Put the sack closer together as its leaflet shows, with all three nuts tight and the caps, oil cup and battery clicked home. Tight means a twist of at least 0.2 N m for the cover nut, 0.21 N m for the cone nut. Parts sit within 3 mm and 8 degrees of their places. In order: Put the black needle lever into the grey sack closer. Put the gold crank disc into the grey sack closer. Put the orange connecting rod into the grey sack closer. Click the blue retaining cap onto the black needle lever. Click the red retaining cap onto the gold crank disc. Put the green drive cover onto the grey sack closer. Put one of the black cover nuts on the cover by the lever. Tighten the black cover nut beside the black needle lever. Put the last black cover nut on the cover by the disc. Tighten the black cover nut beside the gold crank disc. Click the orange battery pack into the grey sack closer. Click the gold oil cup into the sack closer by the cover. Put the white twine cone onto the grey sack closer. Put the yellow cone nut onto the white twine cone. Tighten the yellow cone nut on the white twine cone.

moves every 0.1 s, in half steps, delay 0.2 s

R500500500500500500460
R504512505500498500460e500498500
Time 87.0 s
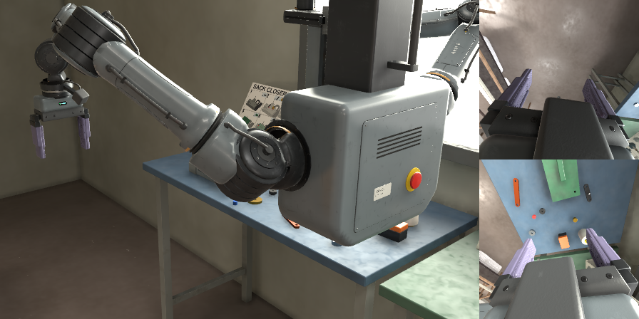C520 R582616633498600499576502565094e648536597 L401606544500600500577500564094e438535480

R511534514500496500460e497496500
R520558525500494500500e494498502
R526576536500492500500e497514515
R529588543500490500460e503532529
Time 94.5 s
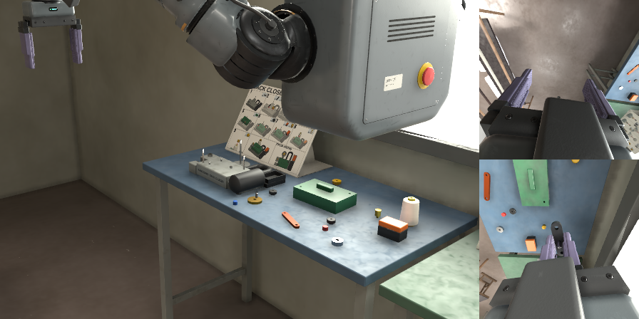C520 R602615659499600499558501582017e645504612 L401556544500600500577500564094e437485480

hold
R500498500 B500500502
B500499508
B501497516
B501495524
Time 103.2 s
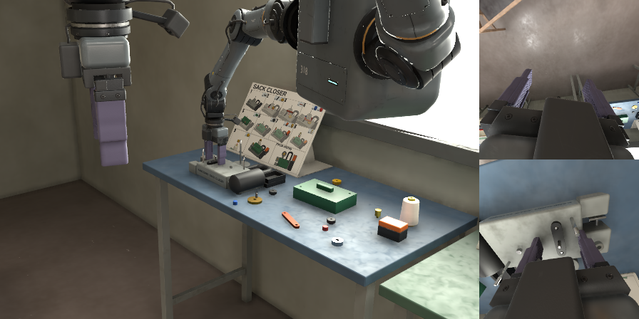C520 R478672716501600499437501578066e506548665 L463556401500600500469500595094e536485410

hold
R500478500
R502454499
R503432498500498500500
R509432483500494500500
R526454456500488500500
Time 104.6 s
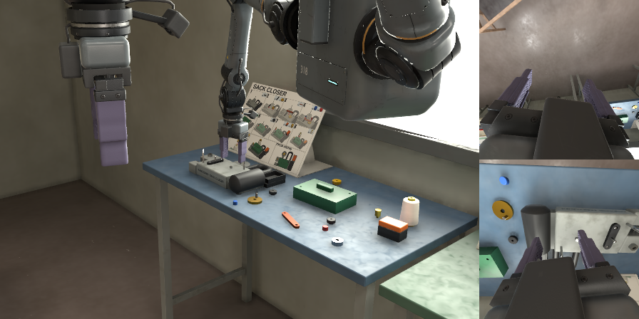C520 R495661685501600499419501559066e504518664 L463556401500600500469500595094e536485410

R558522415497478500500
R542532433497480500500
R527542450500484500500
R516544469500490500500
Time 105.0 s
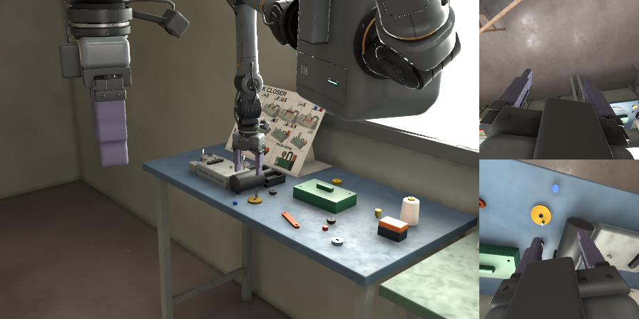C520 R508665665501600499409502543066e504520664 L463556401500600500469500595094e536485410

R511540481500494500500
R505524493500496500500
hold
hold
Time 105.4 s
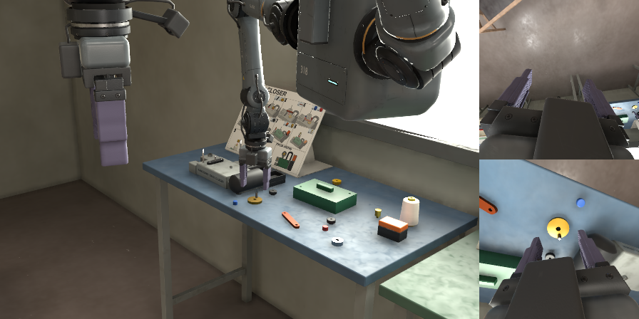C520 R513674657501600499406502534066e505530666 L463556401500600500469500595094e536485410

hold
hold
R499514498
R498528497
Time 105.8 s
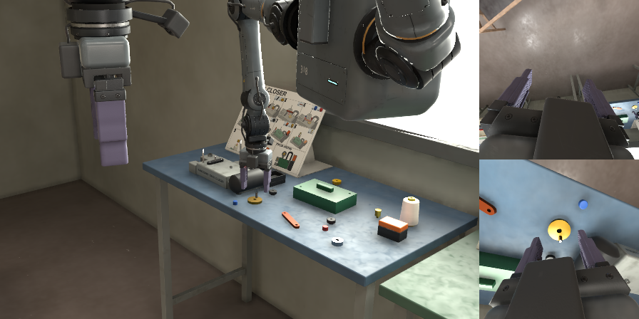C520 R513675657501600499406502534066e505531666 L463556401500600500469500595094e536485410

R498536497
R497534500
R500528500
R502522499
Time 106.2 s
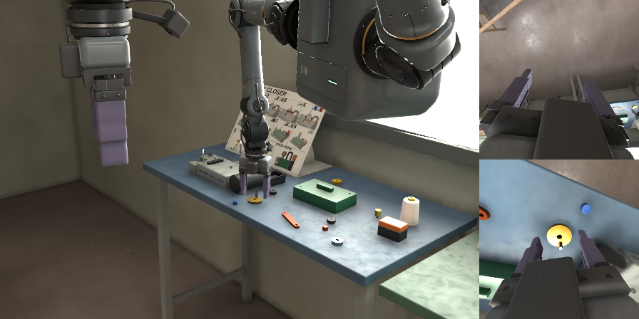C520 R512681657501600499406502534066e506536667 L463556401500600500469500595094e536485410

R502512499
hold
hold
hold
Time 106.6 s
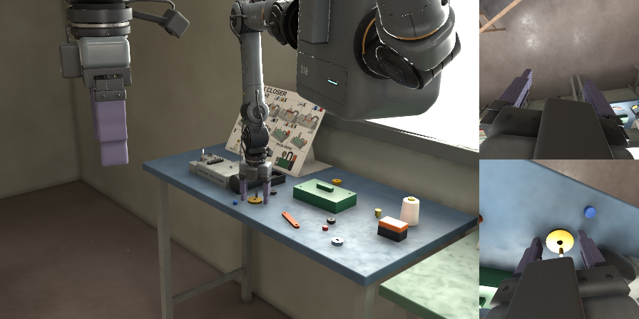C520 R512685657501600499406502534066e507540667 L463556401500600500469500595094e536485410

R500500500500500500460
R500500500500500500460
R500500500500500500460
hold
R500500500500500500460
R500500500500500500460
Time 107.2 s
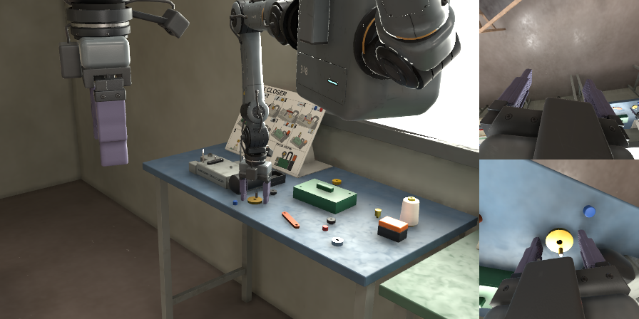C520 R512685657501600499406502534062e507540667 L463556401500600500469500595094e536485410

R500496500500500500490
R502478499500500500490
R502458499500500500490
R500444503
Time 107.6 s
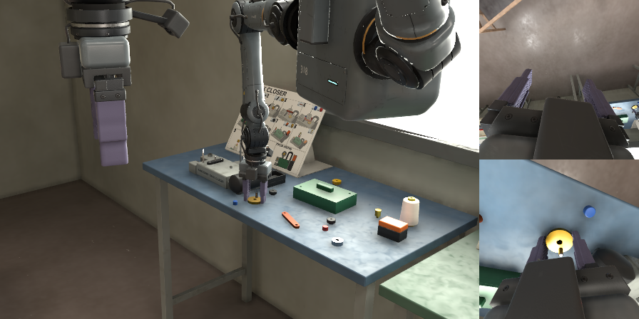C520 R512685656501600499406502534046e507540667 L463556401500600500469500595094e536485410

R500442503
R498462501
R500488500
hold
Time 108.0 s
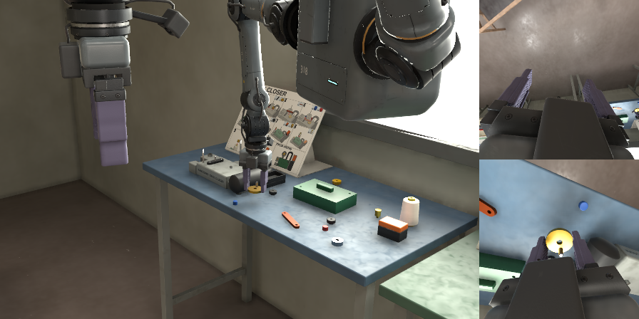C520 R512674657501600499406502534046e505529666 L463556401500600500469500595094e536485410

hold
hold
hold
R497482505500502500500
R493466516500506500500
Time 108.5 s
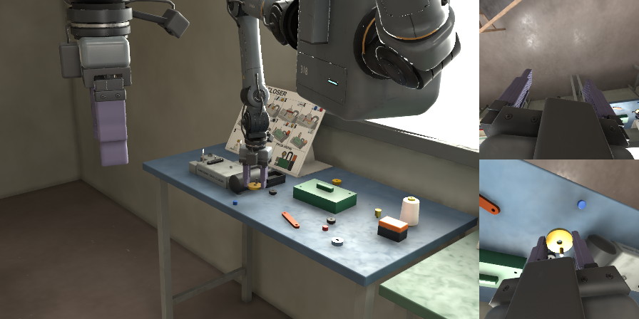C520 R512673657501600499406502534045e505528666 L463556401500600500469500595094e536485410

R480462542500516500500
R467464565500526500500
R461464580500536500500
R461464585500540500500
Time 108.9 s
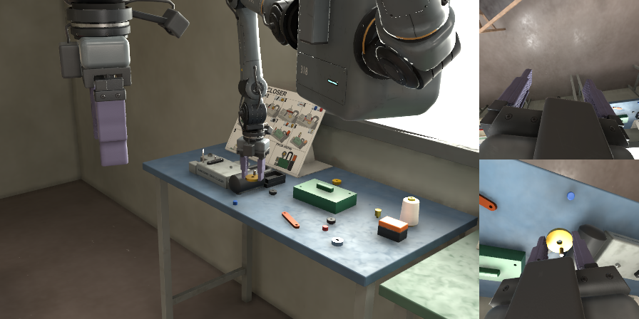C520 R509666663501600499409502542045e504522665 L463556401500600500469500595094e536485410

R459466587500542500500
R459468587502544499500
R461478585503544500500
R463492581501540502500
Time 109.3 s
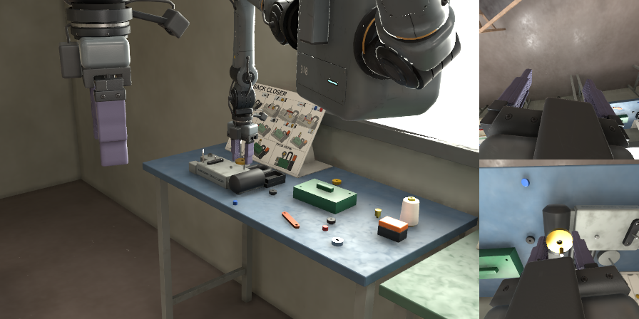C520 R501659682501600498426502568045e504516663 L463556401500600500469500595094e536485410

R470518565500534500500
R476540547500528500500
R486550527501520502500
R492546512501514502500
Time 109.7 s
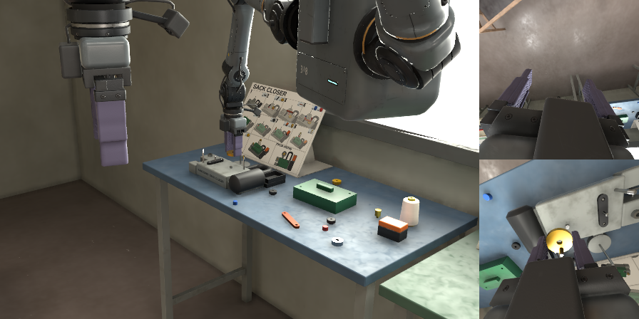C520 R493659698501600498449502586045e505519665 L463556401500600500469500595094e536485410

R497532502500508500500
R498518501
R501510502
hold
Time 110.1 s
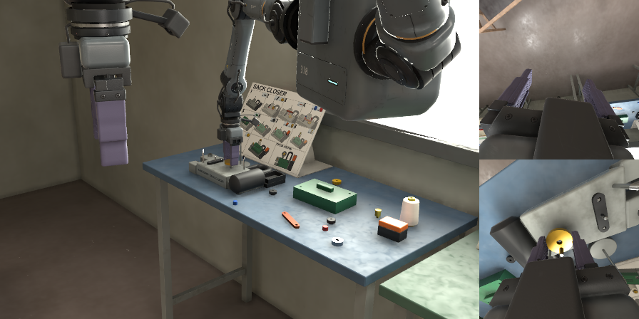C520 R492668701500600498457502590045e506530666 L463556401500600500469500595094e536485410

hold
R500500500
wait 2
R498500501500502500500
R497502502
R498506501
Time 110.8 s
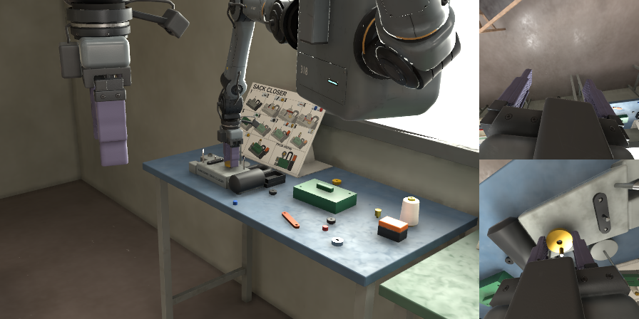C520 R492669701500600498457502590045e506532666 L463556401500600500469500595094e536485410

R500510500
R500512500
R498510501
R498508501
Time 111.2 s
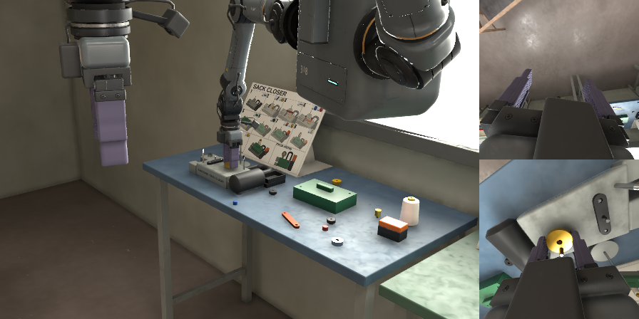C520 R492671701500600498458502591045e506533667 L463556401500600500469500595094e536485410

hold
R500502500
hold
hold
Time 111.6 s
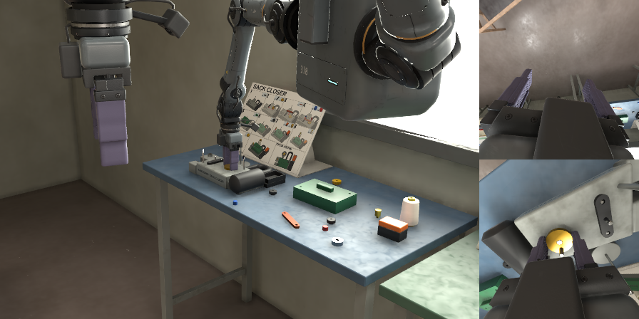C520 R492673702501600498458502591045e507535667 L463556401500600500469500595094e536485410

R500500500500500500514
R500500500500500500513
hold
hold
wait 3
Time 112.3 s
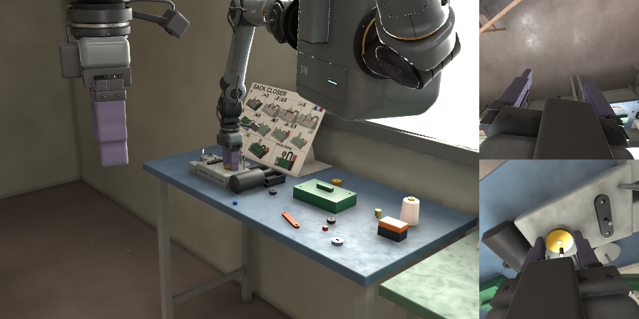C520 R492673702501600498458502591059e506535667 L463556401500600500469500595094e536485410

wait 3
R499480498
R500456497
R505442493500496500500
R514444479500490500500
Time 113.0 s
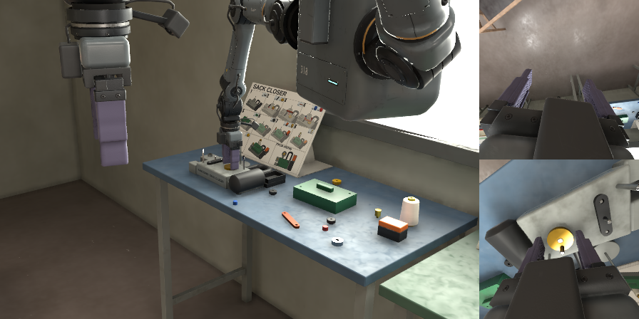C520 R492670701500600498458502591058e506534667 L463556401500600500469500595094e536485410

R529464453500480500500
R541484429500470500500
R549498414500462500500
R552504412500456500500
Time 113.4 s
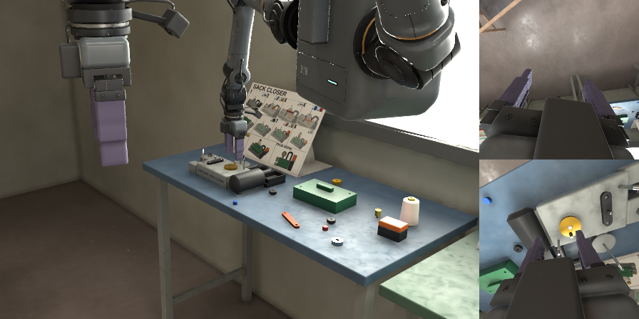C520 R496660694501600499448501585058e506521665 L463556401500600500469500595094e536485410

R554508411499452498500
R556512409499450498500
R554516411498448501500
R552522412498448501500
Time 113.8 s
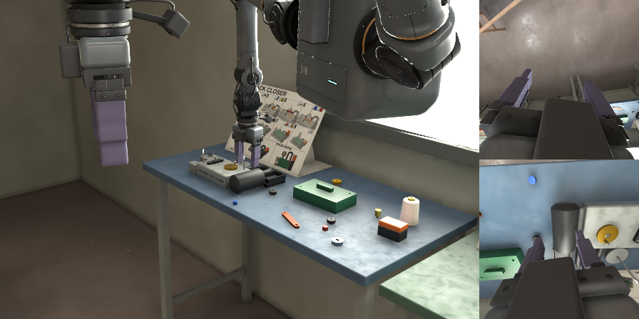C520 R507661674501600499422502563058e504516664 L463556401500600500469500595094e536485410

R551528413500448500500
R548530413500446500500
R548532413499448498500
R549532414500450500500
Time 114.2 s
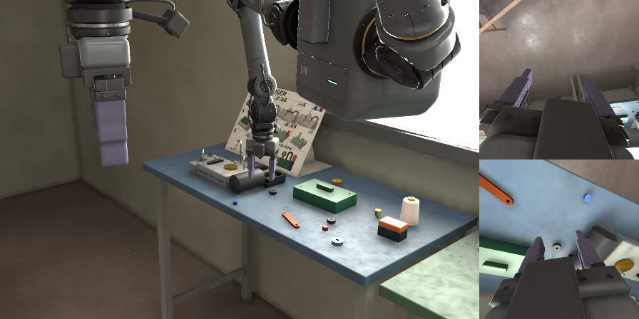C520 R519666654501600500404501527058e504521665 L463556401500600500469500595094e536485410

R551530416500452500500
R552530418500456500500
R545528425500462500500
R540526438500468500500
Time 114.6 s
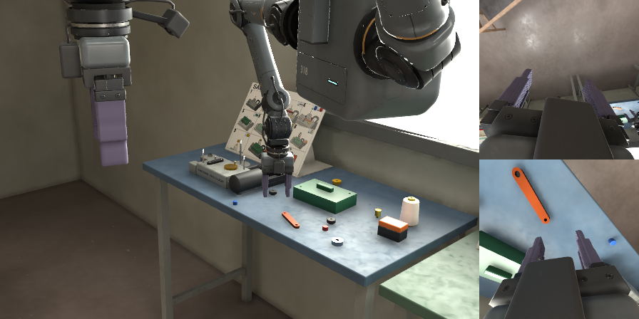C520 R530673635502600500401502490058e507534667 L463556401500600500469500595094e536485410

R529526453500476500500
R519524467500484500500
R509514483
hold
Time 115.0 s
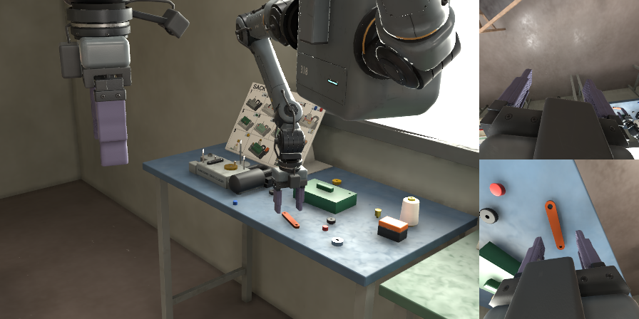C520 R538679622502600500405502468058e511549667 L463556401500600500469500595094e536485410

hold
hold
hold
R503510498500500500478
R506522498
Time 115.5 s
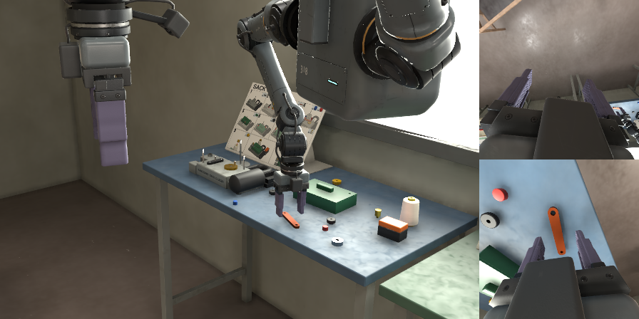C520 R539680621502600500406502467058e512552667 L463556401500600500469500595094e536485410

R506524498
R502520499
R500512500
hold
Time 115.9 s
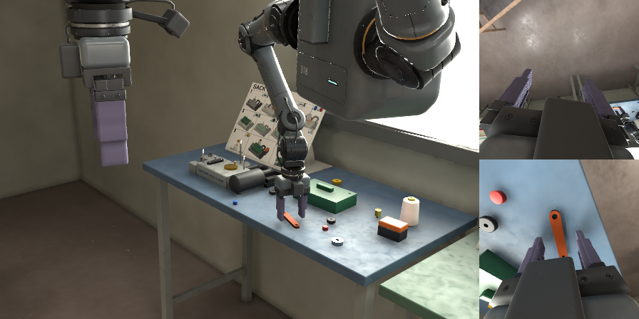C520 R540683620502600500406502467058e513555666 L463556401500600500469500595094e536485410

R500500500
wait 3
R500500500500500500464
hold
hold
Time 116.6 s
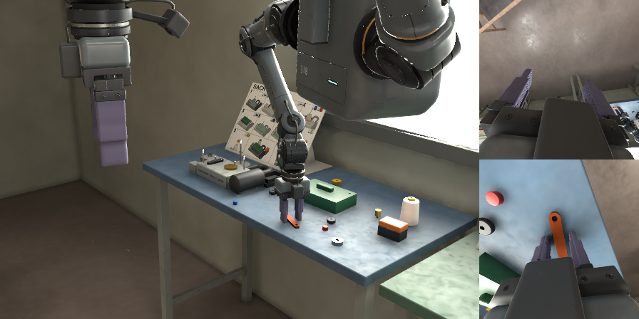C520 R540685620502600500406502467036e514556666 L463556401500600500469500595094e536485410

hold
hold
hold
R500488500
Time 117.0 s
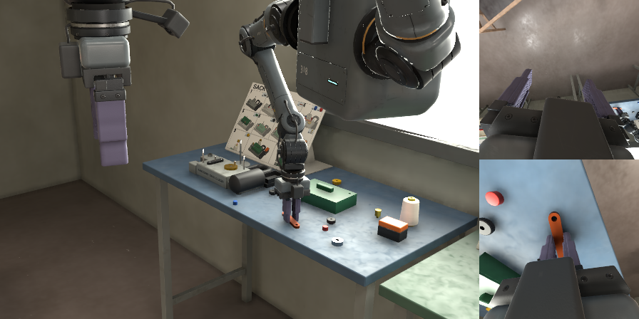C520 R539685620502600500406502467017e514556666 L463556401500600500469500595094e536485410

R500468500
R500452500
R500442500
R502452499
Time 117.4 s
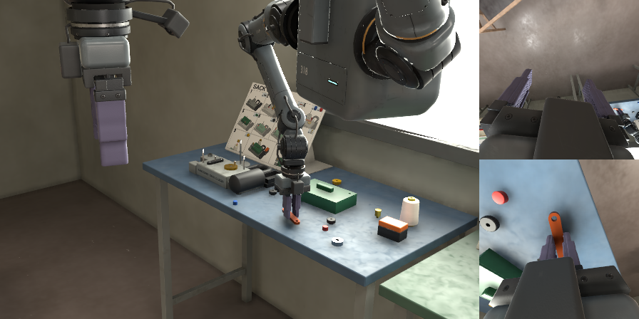C520 R540680620502600500406502467017e513554666 L463556401500600500469500595094e536485410

R500476500
hold
hold
hold
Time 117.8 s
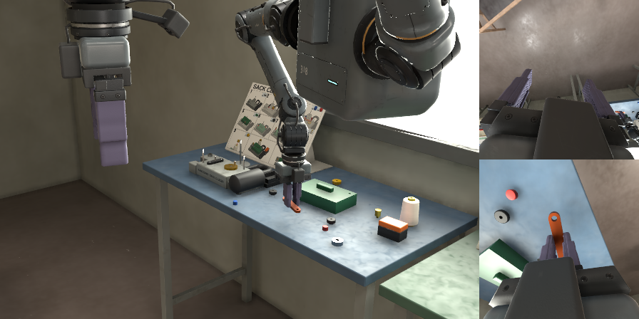C520 R540672620502600500406502467017e511546667 L463556401500600500469500595094e536485410

R489496519500498500500
R475490543500494500500
R460486565500488500500
R453482579500486500500
R448480588500484500500
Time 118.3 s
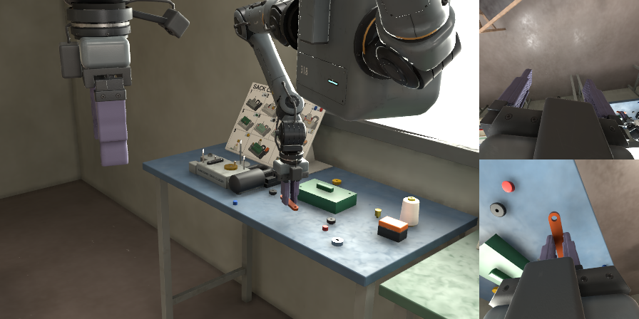C520 R537671624502600500406502465017e509542667 L463556401500600500469500595094e536485410

R444480593500482500500
R443480595500480500500
R444480593500480500500
R444480593500480500500
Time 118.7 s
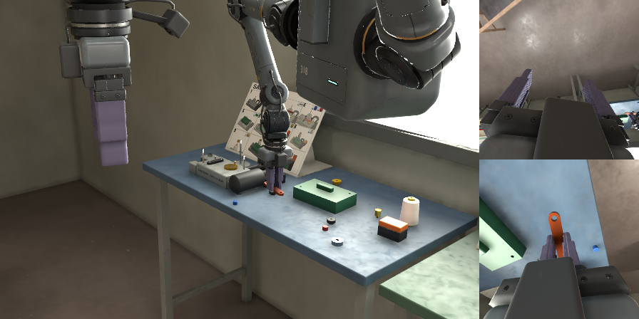C520 R526667643501600500412501453017e505528666 L463556401500600500469500595094e536485410

R444478593500480500500
R443476595502478499500
R443474595502478499500
R441474593500480500500
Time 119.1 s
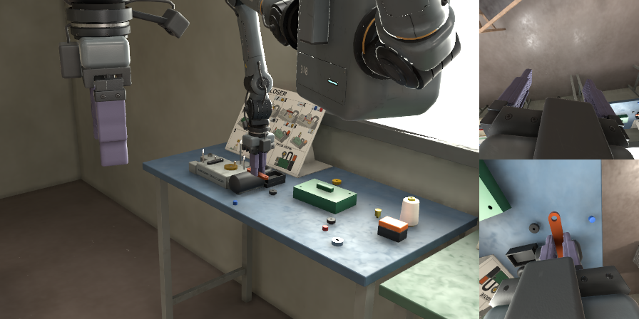C520 R514663664501600500420501440017e502519663 L463556401500600500469500595094e536485410

R443476592501480502500
R444482591501480502500
R446488589500482500500
R451502583500484500500
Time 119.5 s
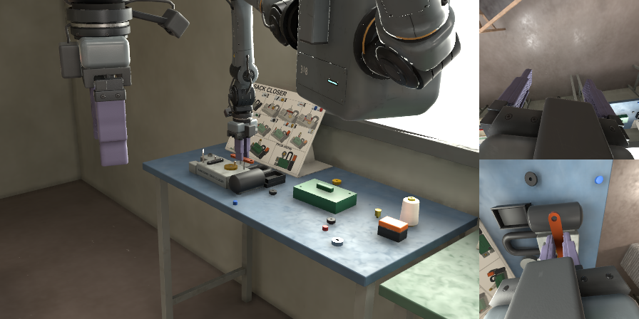C520 R502657685502600501431502428017e501515662 L463556401500600500469500595094e536485410

R458516572501486502500
R470532552501490502500
R479538535502494499500
R490530516502496499500
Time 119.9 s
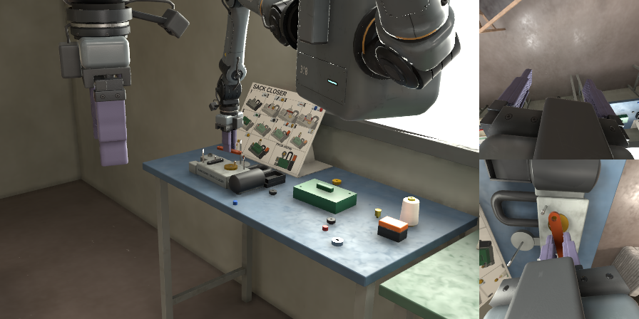C520 R492658703501600501440501420017e502523664 L463556401500600500469500595094e536485410

R497518505
R500510500
hold
R500502500
